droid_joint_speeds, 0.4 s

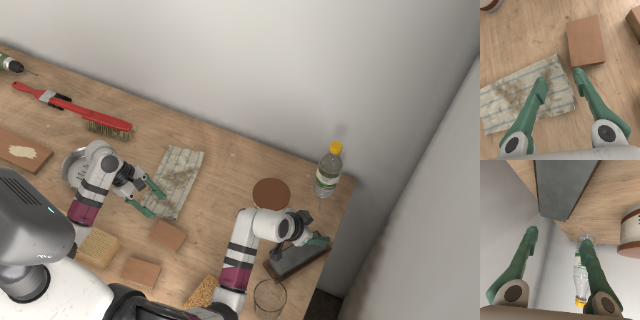R joints 21 11 96 -14 -82 36, 544 -360 83, 57 -37 -74, 54 84 0, 73. L joints 22 -7 103 34 -110 113, 446 61 44, 5 -61 -79, -100 -1 -6, 46. Torso joints 832. Camera -79 -420 1213, 53 23 -81, 42 -91 2

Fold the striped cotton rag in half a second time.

[0.01, 0.01, -0.02, 0.01, 0.01, 0.00, 0.27, -0.01, 0.02, -0.24, -0.02, 0.21, -0.11, 0.67, 0.000]
